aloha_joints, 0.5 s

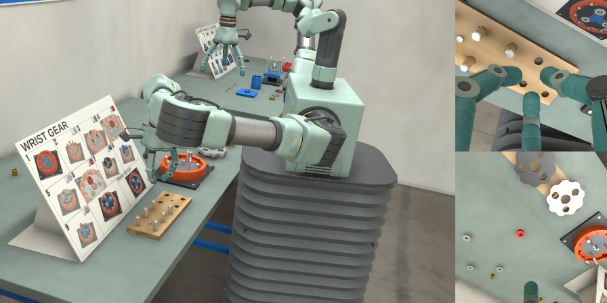R joints 8 133 2 112 -78 101 77, 311 -419 295, 0 0 -100, 0 100 0, 142, tips 0 -82 147, 71 41 147, -71 41 147. L joints 104 34 -99 113 -111 101 2, 443 128 103, 1 0 -100, 71 -70 1, 21, tips 0 18 146, 16 -9 147, -16 -9 147. Torso joints 315. Base. Camera 262 1250 676, 0 -92 -39, -99 -4 11
[1.820, 0.588, -1.737, 1.978, -1.944, 1.758, 0.041, 0.15, 0.000, 0.018, 0.146, 0.016, -0.009, 0.147, -0.016, -0.009, 0.147, 0.139, 2.317, 0.042, 1.963, -1.357, 1.768, 1.337, 1.00, 0.000, -0.082, 0.147, 0.071, 0.041, 0.147, -0.071, 0.041, 0.147, 0.315, 0.000, 0.000, 0.000]

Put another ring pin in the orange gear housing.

[1.721, 0.656, -1.796, 2.008, -2.033, 1.677, 0.043, 0.14, 0.000, 0.019, 0.146, 0.016, -0.009, 0.147, -0.016, -0.009, 0.147, 0.138, 2.317, 0.042, 1.963, -1.357, 1.767, 1.337, 1.00, 0.000, -0.082, 0.147, 0.071, 0.041, 0.147, -0.071, 0.041, 0.147, 0.315, 0.000, 0.000, 0.000]
